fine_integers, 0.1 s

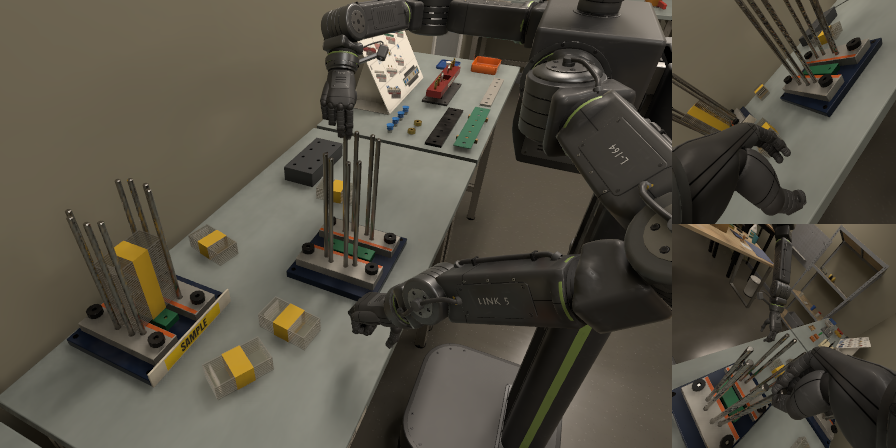R 430 125 287, -1 -1 -100, -33 95 0, 0, tips 13 35 104, 19 45 105, 5 41 104, -8 35 48, -18 35 44. L 248 400 73, 0 0 -100, -96 27 0, 43, tips 13 -11 104, 20 -67 105, 5 -67 105, -8 -34 55, -18 -33 50. Base. Camera 103 882 691, 33 -72 -61, -91 -42 1
43006,12533,28659,5180,-30908,68,0,1278,3478,10382,1945,4456,10460,458,4128,10397,-834,3542,4812,-1818,3497,4372,24767,39979,7306,-18932,25047,-68,4255,1294,-1149,10404,2026,-6666,10543,537,-6662,10546,-821,-3385,5525,-1817,-3306,4969,0,0,0

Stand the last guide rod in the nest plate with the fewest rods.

43073,12293,28081,5176,-30900,67,0,1342,3884,10251,1858,4097,10322,461,3994,10328,-838,3570,4869,-1809,3497,4370,24765,39977,7303,-18930,25044,-60,4241,1278,-1149,10399,2022,-6661,10546,539,-6657,10550,-822,-3388,5528,-1811,-3303,4946,9,12,-3
